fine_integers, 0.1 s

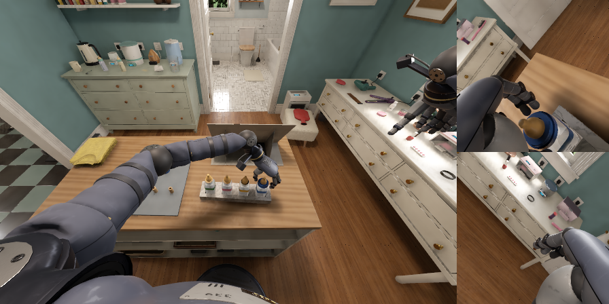R 605 -454 405, 0 0 -100, 43 -90 0, 96, tips 15 -12 123, 21 106 124, 4 106 125, -13 107 122, -28 104 102. L 502 -66 127, -1 0 -100, 23 97 0, 53, tips 15 -11 125, 24 -80 126, 7 -79 125, -10 -43 57, -22 -41 51. Base. Camera 128 15 705, 66 14 -74, 20 -98 0
60455,-45371,40455,30635,6851,-85,9600,1496,-1198,12308,2111,10566,12424,396,10619,12530,-1254,10669,12162,-2815,10437,10222,50178,-6636,12724,-3589,-31132,33,5345,1545,-1081,12451,2369,-7966,12558,675,-7886,12533,-1001,-4261,5662,-2200,-4109,5104,0,0,0

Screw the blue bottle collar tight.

60387,-45277,40499,30620,6846,-75,9600,1493,-1192,12310,2112,10562,12425,393,10616,12531,-1256,10666,12164,-2816,10434,10224,50085,-6657,12737,2406,-31274,179,5680,1544,-1091,12450,2369,-8241,12554,673,-8159,12529,-1008,-4068,6035,-2140,-4005,5509,-3,10,1
